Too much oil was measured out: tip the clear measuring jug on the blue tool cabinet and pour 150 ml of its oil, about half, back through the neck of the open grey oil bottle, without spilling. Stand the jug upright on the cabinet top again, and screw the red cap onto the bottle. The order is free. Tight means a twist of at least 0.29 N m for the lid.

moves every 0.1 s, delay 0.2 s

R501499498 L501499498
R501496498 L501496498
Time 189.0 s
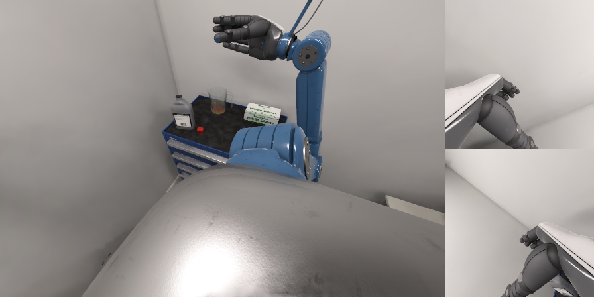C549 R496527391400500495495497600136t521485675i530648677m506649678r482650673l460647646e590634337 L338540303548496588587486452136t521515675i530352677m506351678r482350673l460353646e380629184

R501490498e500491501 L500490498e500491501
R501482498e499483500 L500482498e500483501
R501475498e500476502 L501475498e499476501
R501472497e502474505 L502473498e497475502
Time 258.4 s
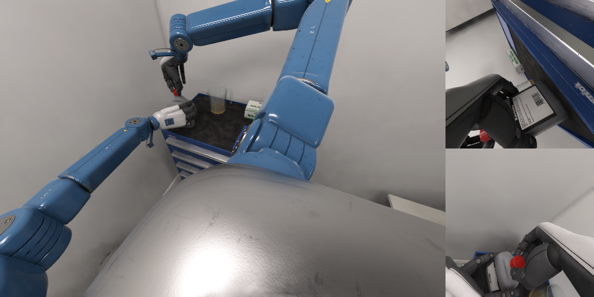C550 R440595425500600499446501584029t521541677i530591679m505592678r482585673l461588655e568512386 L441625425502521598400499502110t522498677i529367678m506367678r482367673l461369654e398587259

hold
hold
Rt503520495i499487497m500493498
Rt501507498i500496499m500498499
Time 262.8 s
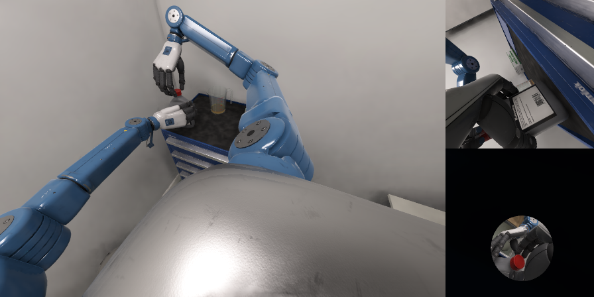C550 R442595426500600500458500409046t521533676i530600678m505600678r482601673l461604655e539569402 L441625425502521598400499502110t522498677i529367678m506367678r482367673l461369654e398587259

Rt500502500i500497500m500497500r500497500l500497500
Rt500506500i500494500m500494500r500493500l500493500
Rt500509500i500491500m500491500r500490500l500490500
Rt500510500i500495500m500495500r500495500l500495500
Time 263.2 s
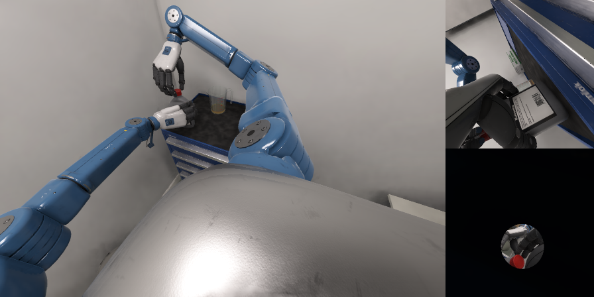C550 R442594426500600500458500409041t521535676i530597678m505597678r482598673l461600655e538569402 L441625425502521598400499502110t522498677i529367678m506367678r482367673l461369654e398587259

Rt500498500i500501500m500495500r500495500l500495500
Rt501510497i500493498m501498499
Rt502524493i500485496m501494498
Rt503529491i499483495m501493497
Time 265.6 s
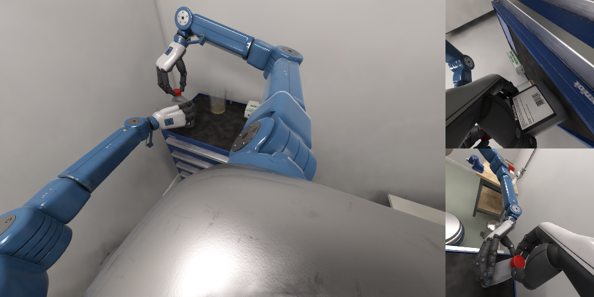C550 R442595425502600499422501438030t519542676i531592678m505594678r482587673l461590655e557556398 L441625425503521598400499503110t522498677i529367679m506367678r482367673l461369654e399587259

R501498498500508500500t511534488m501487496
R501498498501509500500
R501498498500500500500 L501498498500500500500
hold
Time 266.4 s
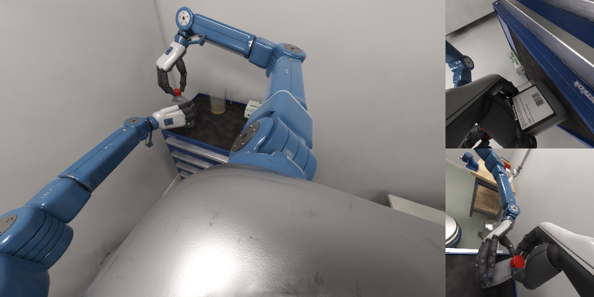C550 R442595425502600498419501442029t519542676i531592678m505593678r482587673l461590655e559553398 L441625425504521598400499504110t522498677i529367678m506367678r483367673l461369654e399587260

R501498498500503500500
R501498499500506500500
R501498498501508500500t513533488
R501498498501508500500
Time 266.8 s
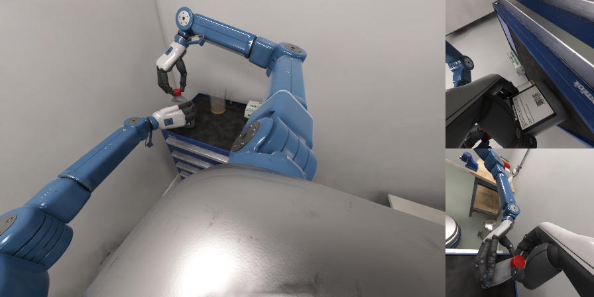C550 R442595425502600498417501444029t519542676i531592678m505593678r482587673l461590655e559552397 L441625425504521598400499504110t522498677i529367678m506367678r483367673l461369654e399587260

R501498498500499500500 L501498498500500500500
hold
hold
hold
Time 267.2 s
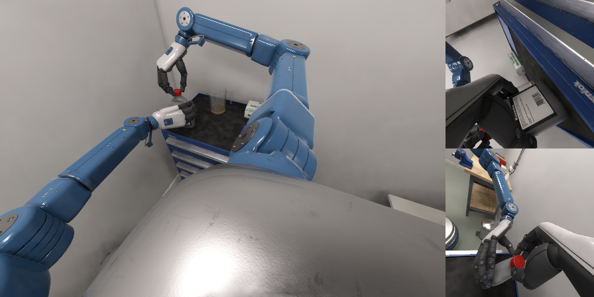C550 R442595425502600498417501445029t521542676i531592678m505593678r482587673l461590655e559552397 L441625425506521598400499506110t522498677i529367678m506367678r483367673l461369654e399587260

L501498498
Rt510527492i498485496m501490497 Lt499468499i499516501m500510500
Rt504510498i499494499m500496499 Lt499488501i500506501m500504500r500502500
Rt500499500i500500499m499500500 L501498498t500501500i500499500m500499500r500499500
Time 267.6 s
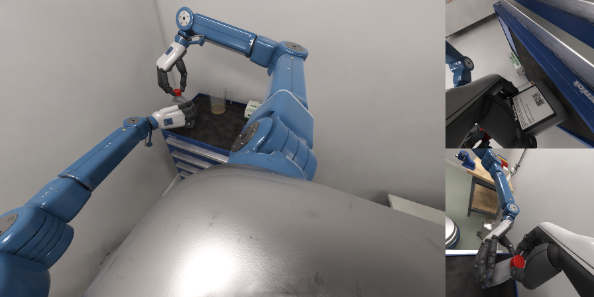C550 R442595425502600498417501445029t521542676i531592678m505593678r482587673l461590655e559552397 L441625425505521598400499506110t522498677i529367678m506367678r483367673l461369654e399587260

R501499498i500501500m500501500r500501500l500501500 Ll500499500
Rr500502500l500502500 Li500499500m500499500r500499500l500498500
Rt501500500i500501500m501501500r500502500l500502500 Lt500499500i500499500m500499500r500499500
Rt501498500i500502500m500503500r500503500l500503500 Lt500502500i500498500m500497500r500497500l500498499
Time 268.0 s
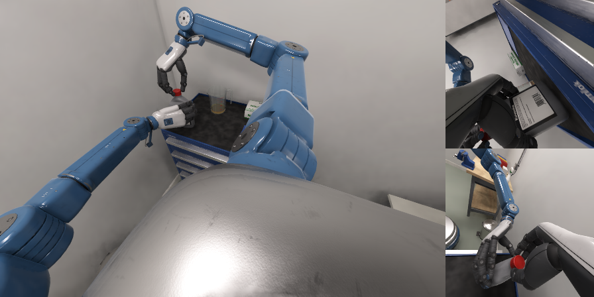C550 R442595425502600498416501445034t520539676i531594678m505595678r482588673l461591655e560552397 L441625425505521598400499505114t522501677i530365678m506365678r483366673l461368653e399587260

Rt501494500i500506500m500506500r500508500l500508500 Lt500508500i500494500m500493500r500494500l500494498
Rt501490500i499510500m500509500r500513500l500514500 Lt499511500i500490500m500491500r500491500l500490495
Rt501489500i499510500m501510500r500514500l500515500 Lt499511499i500491499m500490500r500490500l499487494
Rt500490500i499510500m501510500r500514500l500513500 Lt500507499i500494499m500493500r500491500l499489495
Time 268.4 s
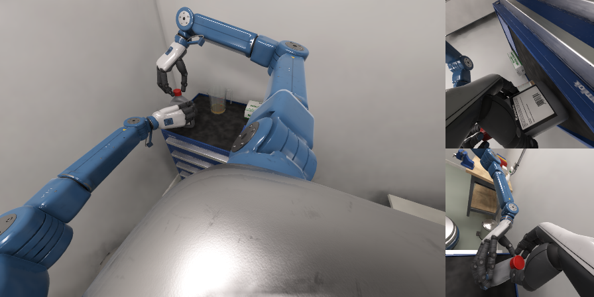C550 R442595425502600498416501445046t521533676i531600678m505601678r482597673l461600655e560552397 L441625425504521598400499505129t522509677i530358678m506358678r483359673l461363651e399587260

Rt500491500i500508500m500509500r500511500l500510500 Lt500503499l500495497
Rm500504500 Ll500498499
Rt500497500
Ll499497498
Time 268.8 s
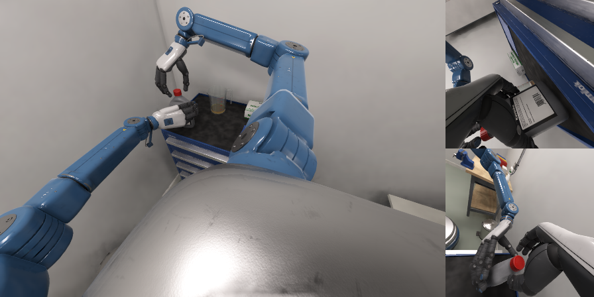C550 R442595425502600498416501445069t521521676i530611678m505612678r482612673l461615655e560551397 L441625425504521598400499505136t522515675i530352677m506351678r483350673l461356647e399587260

hold
hold
Ll500500501
Ll500499500
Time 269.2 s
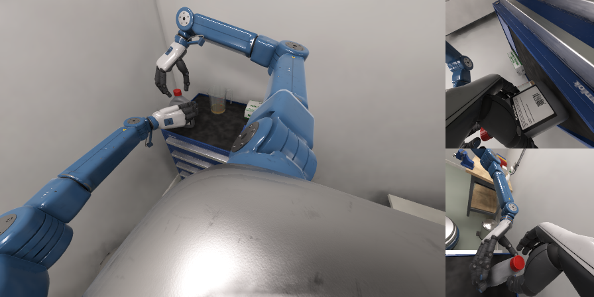C550 R442595425502600498416501446070t521520676i530612678m506612678r482613673l461615655e560551397 L441625425504521598400499505136t521515675i530352677m506351678r483350673l460353646e399587260

hold
hold
hold
hold
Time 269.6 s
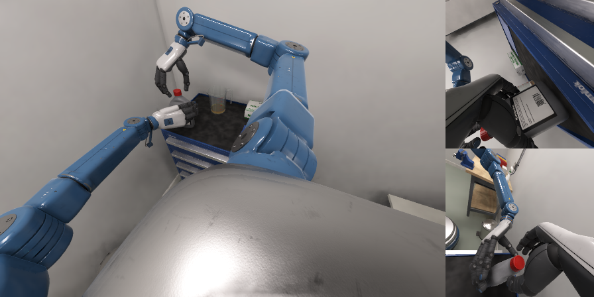C550 R442595425502600498416501446070t521520676i530612678m506612678r482613673l461615655e560551397 L441625425504521598400499505136t521515675i530352677m506351678r483350673l460352645e399587260

hold
hold
hold
hold
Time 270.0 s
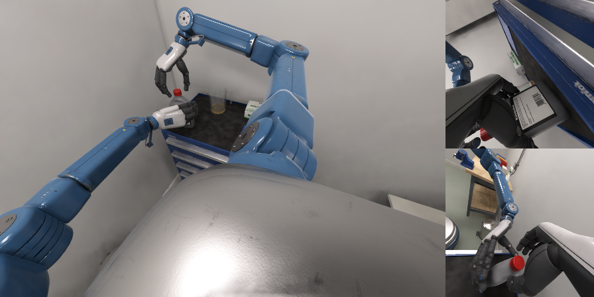C550 R442595425502600498416501446070t521520676i530612678m506612678r482613673l461615655e560551397 L441625425504521598400499505136t521515675i530352677m506351678r483350673l460352645e399587260

hold
hold
R501498498
R501497498
